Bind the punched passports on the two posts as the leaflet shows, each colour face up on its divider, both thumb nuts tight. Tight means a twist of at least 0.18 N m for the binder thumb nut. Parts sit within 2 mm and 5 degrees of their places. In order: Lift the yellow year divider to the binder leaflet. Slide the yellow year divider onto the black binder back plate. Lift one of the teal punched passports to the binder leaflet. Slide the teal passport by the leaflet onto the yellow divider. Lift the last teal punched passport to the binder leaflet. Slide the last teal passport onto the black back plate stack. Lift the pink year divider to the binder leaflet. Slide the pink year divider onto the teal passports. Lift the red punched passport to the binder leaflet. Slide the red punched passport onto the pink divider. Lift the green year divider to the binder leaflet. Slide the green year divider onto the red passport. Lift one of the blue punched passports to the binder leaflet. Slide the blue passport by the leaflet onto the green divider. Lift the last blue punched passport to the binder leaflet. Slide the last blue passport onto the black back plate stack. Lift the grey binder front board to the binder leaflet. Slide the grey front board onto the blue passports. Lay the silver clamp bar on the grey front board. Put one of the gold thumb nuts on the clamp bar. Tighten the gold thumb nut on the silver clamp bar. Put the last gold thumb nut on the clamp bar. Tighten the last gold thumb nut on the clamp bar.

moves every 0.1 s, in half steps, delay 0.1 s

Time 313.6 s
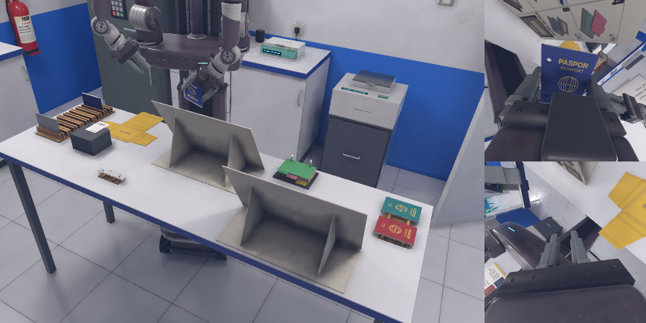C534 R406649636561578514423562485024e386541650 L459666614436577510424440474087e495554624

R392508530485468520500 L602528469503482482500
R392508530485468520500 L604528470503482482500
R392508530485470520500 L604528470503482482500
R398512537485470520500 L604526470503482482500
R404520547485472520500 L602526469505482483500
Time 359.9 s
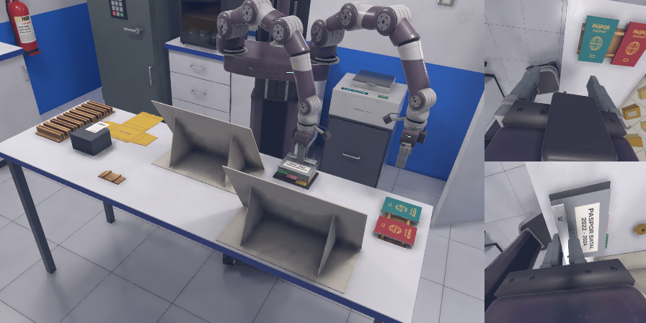C534 R567712575500600500452500413017e543595603 L650687541500600500447500415094e626578581

hold
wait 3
R501496503
R501498503
R501500503
R501502503
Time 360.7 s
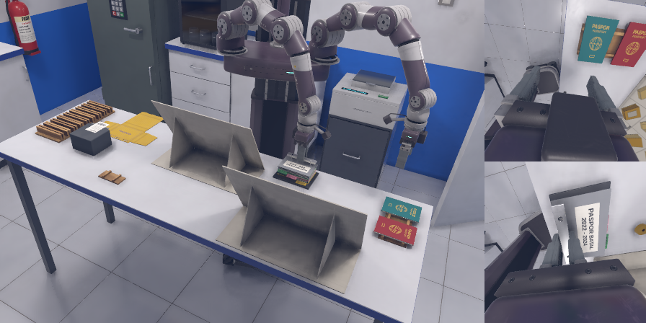C534 R567712575500600500452500413017e543595603 L650687541500600500447500415094e626578581

R501506503
hold
R499498502
hold
hold
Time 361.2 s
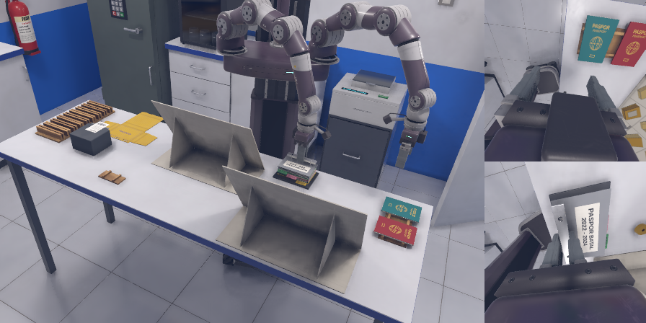C534 R567712575500600500452500413017e543595603 L650687541500600500447500415094e626578581

R501498503
hold
hold
hold
R500496500
R500498500
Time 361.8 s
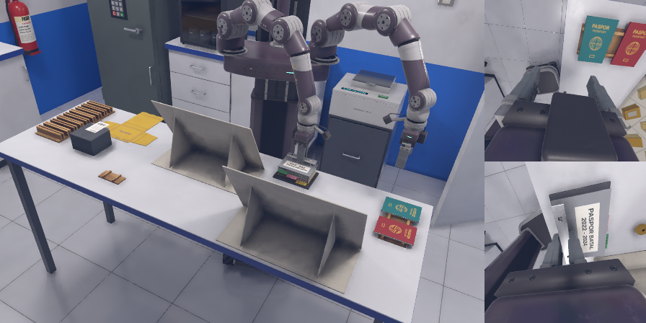C534 R567712575500600500452500413017e543595603 L650687541500600500447500415094e626578581

R499500502
R499504502
R499506502
R499498502
hold
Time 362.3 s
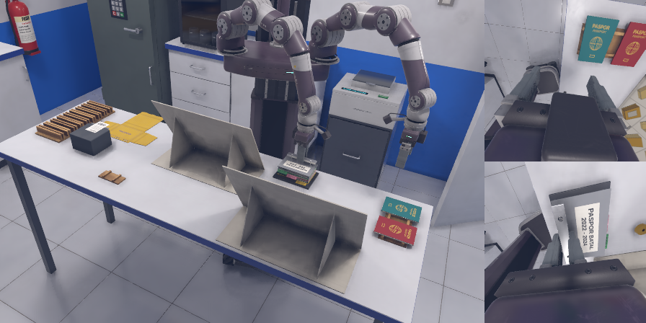C534 R567712575500600500451500413017e543595603 L650687541500600500447500415094e626578581

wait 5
R500498500
R500496500
R500498500
R500502500
R502506501
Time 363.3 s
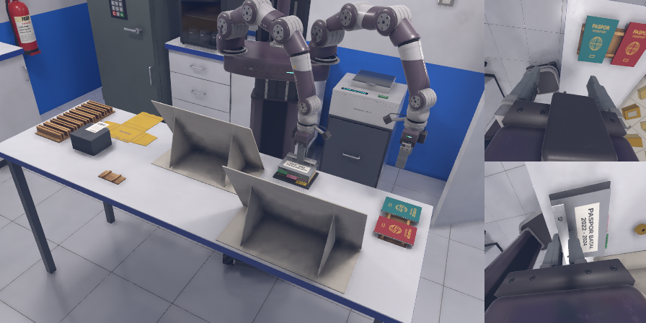C534 R567712575500600500451500413017e543595602 L650687541500600500447500415094e626578581

R502508501
R499498502
hold
hold
hold
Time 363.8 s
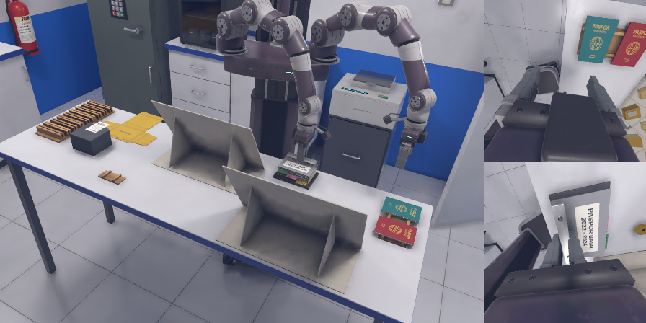C534 R567712575500600500452500413017e543595603 L650688541500600500447500415094e626578581

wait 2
R500500500
hold
R502502501
hold
R499504502
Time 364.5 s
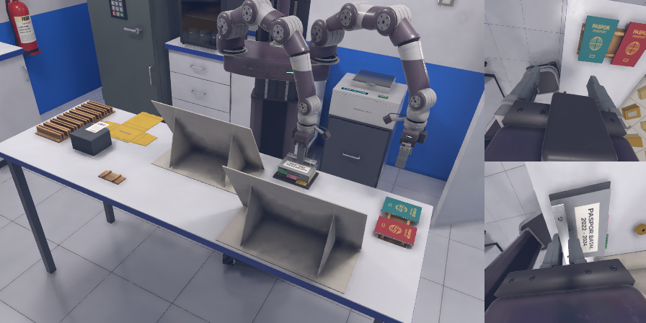C534 R567712575500600500451500413017e543595602 L650687541500600500447500415094e626578581

R497502501
hold
hold
hold
R497502503
R497502501
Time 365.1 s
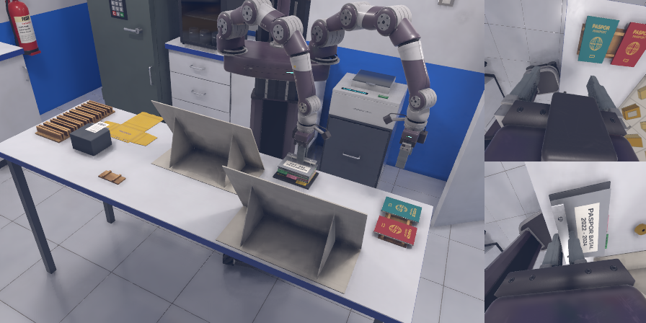C534 R567712575500600500451500413017e543595602 L650687541500600500447500415094e626578581

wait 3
R497502503
R496504505
R498502506
R500502506
hold
R500504504
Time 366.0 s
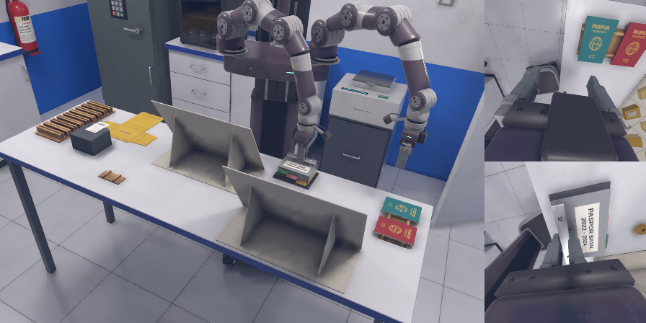C534 R567712575500600500451500413017e543595603 L650687541500600500447500415094e626578581

R501504503
hold
R500502500
R501502498
hold
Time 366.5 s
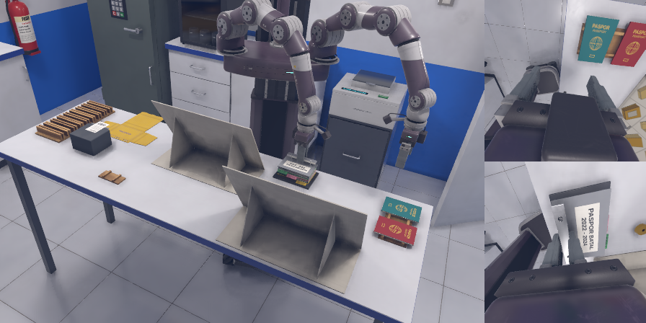C534 R567712575500600500452500413017e543595603 L650687541500600500447500415094e626578581

R499502497
R497502497
hold
R497502497
R496502500
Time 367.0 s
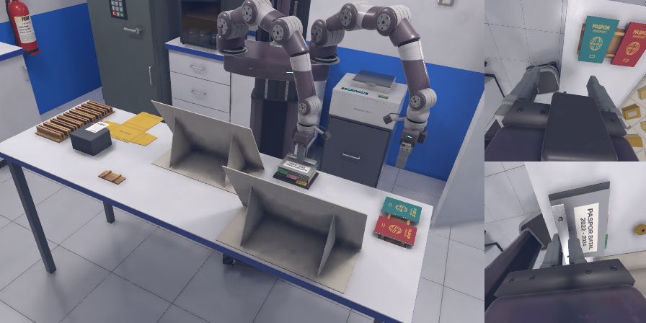C534 R567712575500600500452500413017e543595602 L650687541500600500447500415094e626578581

R497502503
R496500505
R496502505
R495502507
R496502509
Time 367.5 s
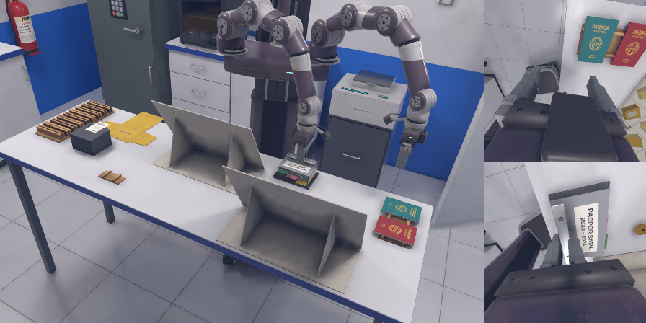C534 R567712575500600500452500413017e543595602 L650687541500600500447500415094e626578581

R498502510
R500500506
R498502504
hold
R498502504500498500500
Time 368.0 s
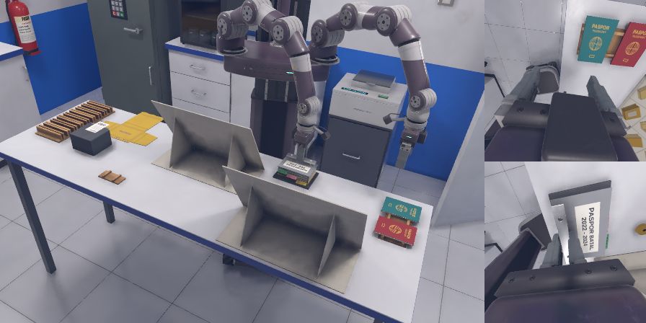C534 R567713575500600500452500413017e543595603 L650687541500600500447500415094e626578581

R498502504
R498502504
R497502503
R498502504
R499504502498500499500
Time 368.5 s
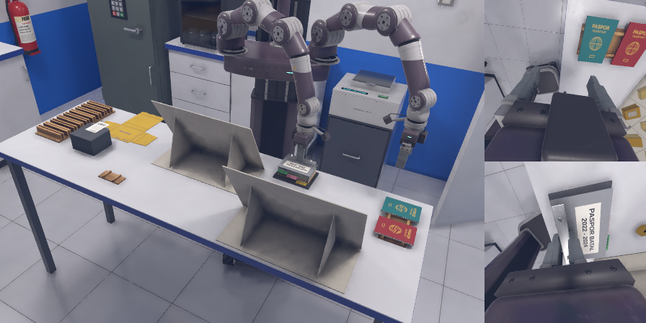C534 R567714575500600500452500412017e543596602 L650687541500600500447500415094e626578581

hold
R499502502499500497500
R499502502
R499504502
R499504502500502500500
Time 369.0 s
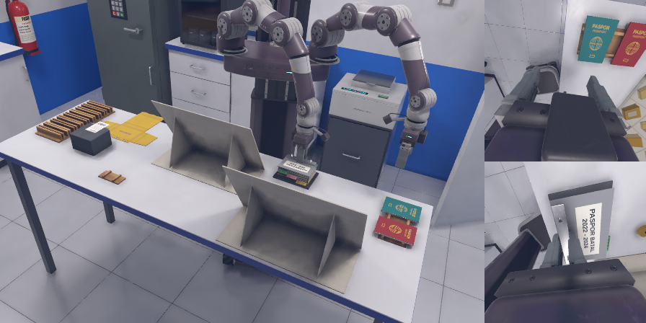C534 R567714575500600499452500412017e543596602 L650687541500600500447500415094e626578581

hold
R497504503
R497504503500500500500
R497502503
R497502503502500501500
R499498502500500500500
hold
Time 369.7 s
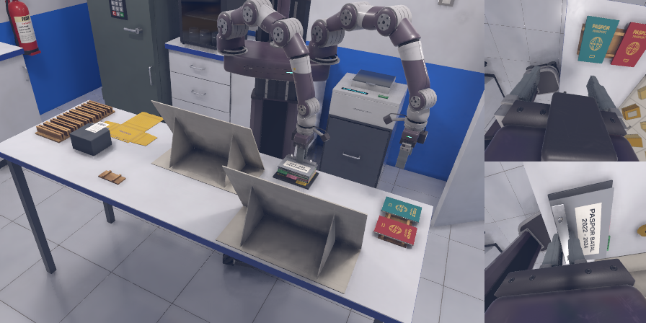C534 R567714575500600500451500413017e543597602 L650687541500600500447500415094e626578581

hold
hold
hold
R497494501
R497490501
hold
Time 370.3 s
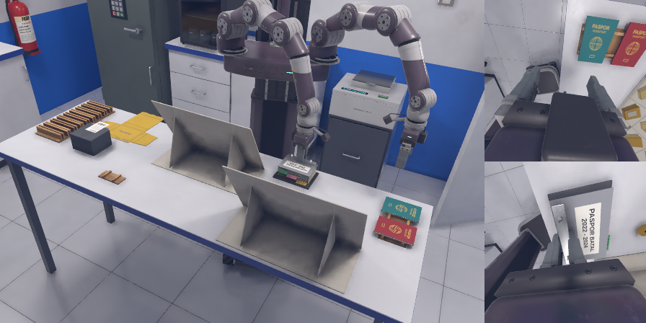C534 R567714575500600500451500413017e543596602 L650687541500600500447500415094e626578581

R498496504
R498500504
R499502502500500500528
R499502502
hold
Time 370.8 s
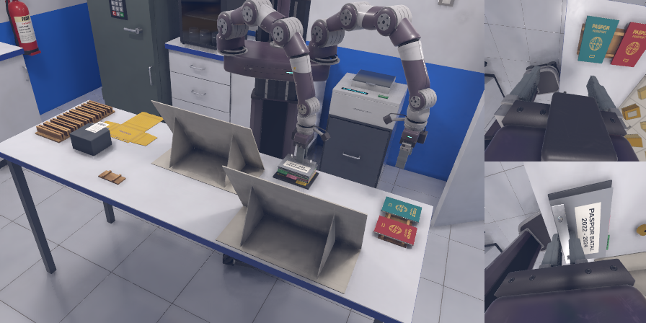C534 R567714575500600500451500413035e543596602 L650687541500600500447500415094e626578581

hold
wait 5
R497488501
R497476501
R493462497500498500500
R485456489500496500500
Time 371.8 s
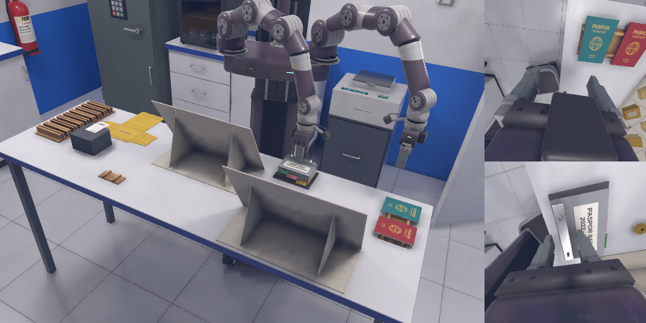C534 R566711575500600500452500413045e543594603 L650687541500600500447500415094e626578581

R470458472500496500500
R456470455500494500504
R444484442500494500500
R435496432500494500497
R433500428500494500500
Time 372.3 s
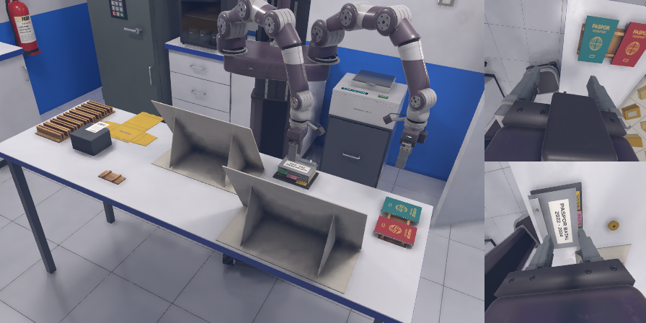C534 R557703564500600500456500410049e536588598 L650687541500600500447500415094e626578581

R431502427500492500500
R433504428499492502500
R435512432499494502500
R444522442497494501500
R458532456498494499500
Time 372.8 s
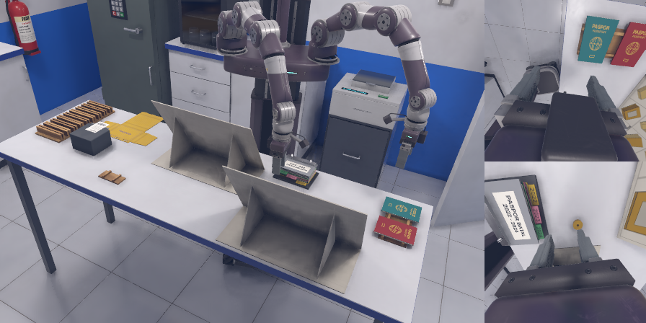C534 R540705544500600501461501408046e523595589 L650687541500600500447500415094e626578581

R473540476
R487544490497498501500
R496536498497498501500
R499524502
R499510502
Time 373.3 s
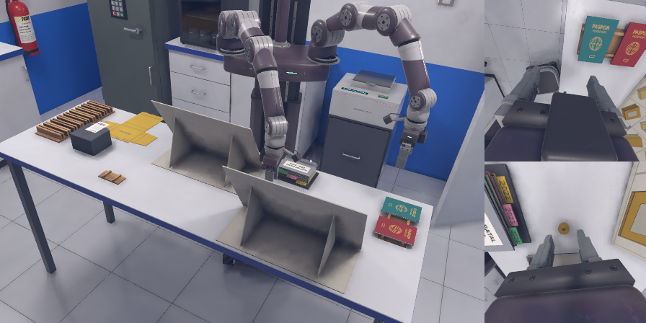C534 R535715539500600500464500407046e519607585 L650687541500600500447500415094e626578581

hold
hold
hold
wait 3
R501510503500498500500
R503524503
